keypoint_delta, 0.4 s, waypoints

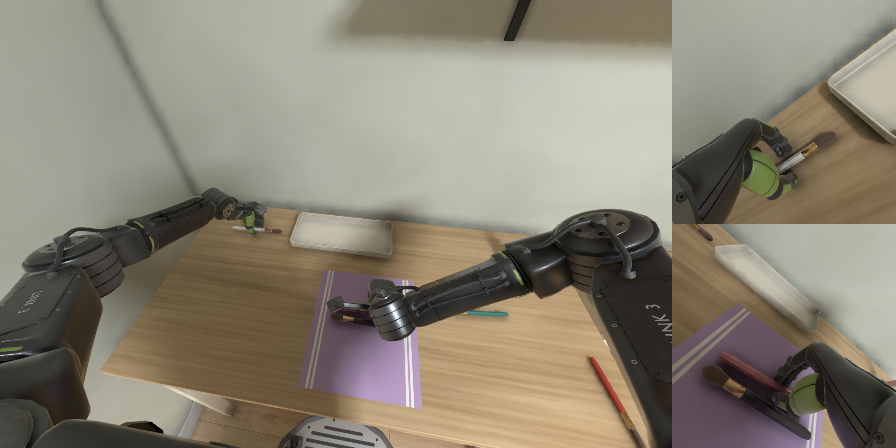R 96 612 290, 0 100 0, 15 0 99, 10, tips 14 32 125, 24 56 126, 6 57 125, -10 43 56, -22 41 51. L -266 616 576, 1 100 -1, -13 0 -99, 30, tips 15 -24 125, 24 -69 126, 7 -69 125, -10 -40 66, -21 -39 59. Base. Camera 1431, 0 72 69, 100 0 0

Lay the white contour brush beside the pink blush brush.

R503492502498500481503500518t501489499i500514500m500512500r500499502l500499501 L500502500501500517496500482t501491500i500510500m500508500r500500500l500500499 B500500500
